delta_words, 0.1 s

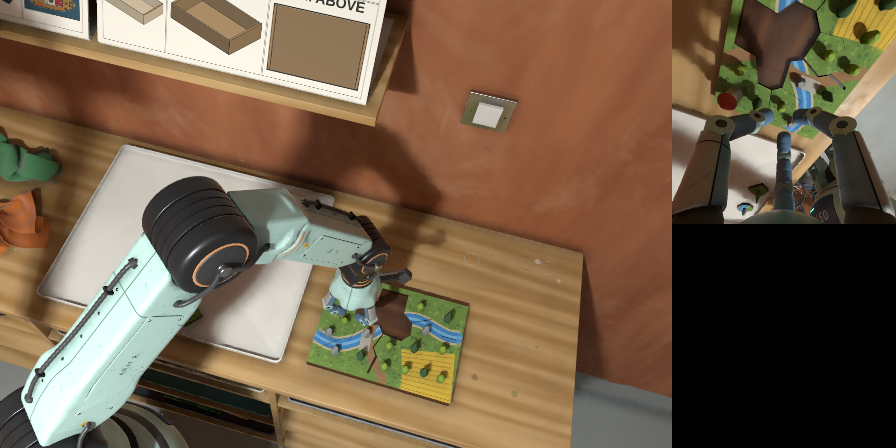R 79 1094 472, 1 100 0, -35 0 -94, 26, tips 0 -22 146, 17 10 146, -17 10 145. Base. Camera 1200, 4 85 52, 100 -4 0

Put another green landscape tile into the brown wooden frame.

R left 55 up 5 away 31 ccw 6 tipleft 1 open 4t500499501i503502501m498501501 B500500500
